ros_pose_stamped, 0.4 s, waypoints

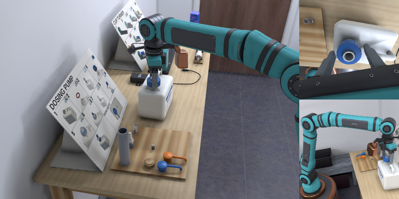R 792 -193 166, 0 0 -100, 56 -83 0, 68. Camera 297 756 815, 39 -72 -57, -88 -47 -1
pose: {position: {x: 0.7917, y: -0.1933, z: 0.1664}, orientation: {x: -0.955, y: -0.295, z: 0.000, w: 0.000}}
gripper: {position: 0.0682}

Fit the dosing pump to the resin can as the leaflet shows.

pose: {position: {x: 0.7915, y: -0.1931, z: 0.1663}, orientation: {x: -0.834, y: -0.551, z: 0.001, w: 0.002}}
